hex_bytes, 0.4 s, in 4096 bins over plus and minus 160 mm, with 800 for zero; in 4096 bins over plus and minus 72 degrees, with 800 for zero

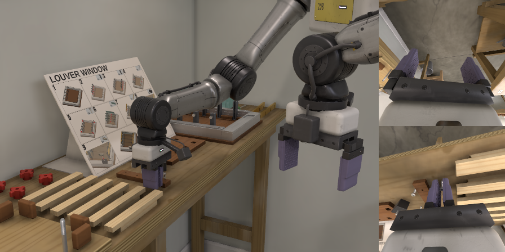R -90 426 970, 0 100 0, -47 0 -88, 8. L 197 255 624, 0 100 0, 66 0 -75, 94. Base. Camera 453, 0 28 96, 100 0 0

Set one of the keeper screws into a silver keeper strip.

801802740800800800F07800800800800800800000800800800
